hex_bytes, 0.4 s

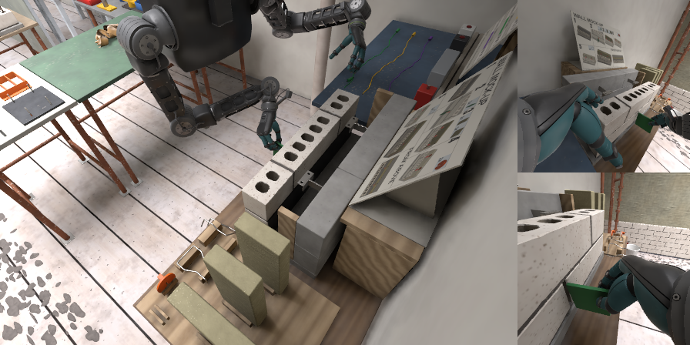R 22 825 796, 38 86 -33, -62 -3 -78, 4, tips 15 35 124, 24 54 125, 6 54 125, -10 42 56. L 280 632 1045, -61 70 -37, -44 9 89, 96, tips 15 12 123, 21 -106 124, 4 -106 125, -13 -107 122. Base. Camera 1672, -5 78 63, 100 6 0

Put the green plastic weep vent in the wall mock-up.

8407FB8137F98247FFFFF800800800800800800800800800800800800800800800800800800000800800800800800800800800800800800800800800800
